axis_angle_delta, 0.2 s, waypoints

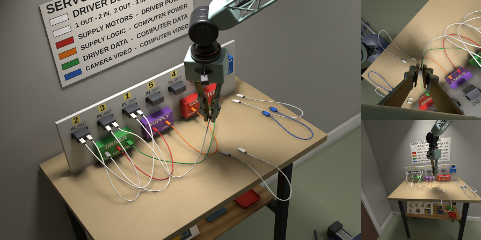R 557 -531 180, -5 -4 -100, 63 -78 0, 12. Base. Camera 1314 474 1198, -41 -65 -64, -81 59 -8

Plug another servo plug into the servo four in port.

position: -0.1 -1.2 1.2; rotation: 0.00 0.01 1.00 9.6; gripper: 0.7
base: 0.0 0.0 0.0
